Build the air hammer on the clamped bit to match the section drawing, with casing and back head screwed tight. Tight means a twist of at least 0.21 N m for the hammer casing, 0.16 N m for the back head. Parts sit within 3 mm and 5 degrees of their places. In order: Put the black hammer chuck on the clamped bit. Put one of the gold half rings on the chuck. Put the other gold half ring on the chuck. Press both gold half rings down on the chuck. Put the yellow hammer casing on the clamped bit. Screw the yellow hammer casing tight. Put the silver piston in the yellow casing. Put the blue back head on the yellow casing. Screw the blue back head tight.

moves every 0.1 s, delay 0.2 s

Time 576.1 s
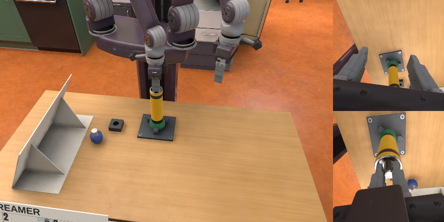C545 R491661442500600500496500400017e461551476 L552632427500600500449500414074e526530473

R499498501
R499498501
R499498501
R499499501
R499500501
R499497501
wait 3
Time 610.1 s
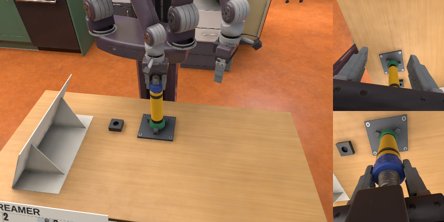C545 R491659442500600500596500472053e461549477 L552632427500600500449500414074e526530473

R500499501500555499500
R500499501500555500500
R500499501500555500500
R500500501500554499500
R500500501500554499500
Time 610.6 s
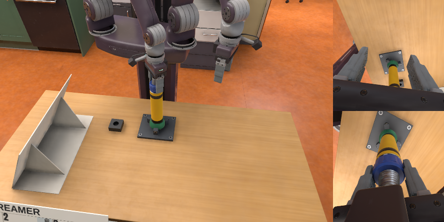C545 R491659442500600500527500404053e461550477 L552632427500600500449500414074e526530473

R500500501500555499500
R500499501500555500500
R500499501500555500500
R500499501500555500500
R500500501500555499500
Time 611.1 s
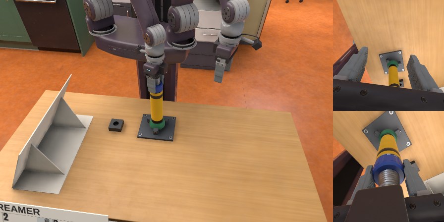C545 R491659442500600500434500425053e461550477 L552632427500600500449500414074e526530473

R500500501500554499500
R500500501500554499500
R500500501500555499500
R500500501500555499500
R500500501500555499500
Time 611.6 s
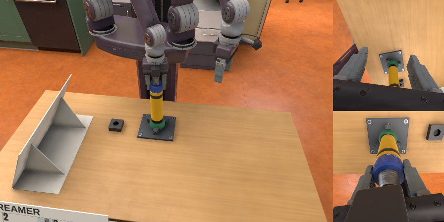C545 R491660442500600500403500526053e461550476 L552632427500600500449500414074e526530473

R500500501500554499500
R500500501500554499500
R500500501500554499500
R500500501500550499500
R500500501500545500500
